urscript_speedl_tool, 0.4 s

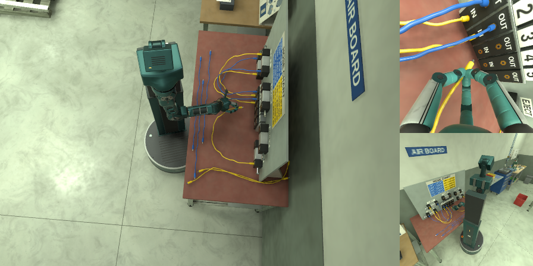R 308 2045 838, 81 58 5, 35 -41 -84, 0, tips 0 -10 154, 4 2 152, -8 5 155. Base. Camera 2122, 3 95 30, 100 -3 0

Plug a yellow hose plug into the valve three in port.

speedl(in_tool([0.034, 0.023, 0.106, -0.24, -0.14, 0.21]), a=5)
rq_move(255)
set_thumb([0.000, 0.011, -0.006])
set_index([-0.013, -0.007, -0.009])
set_middle([0.014, -0.009, -0.012])
set_base([0.000, 0.000, 0.000])
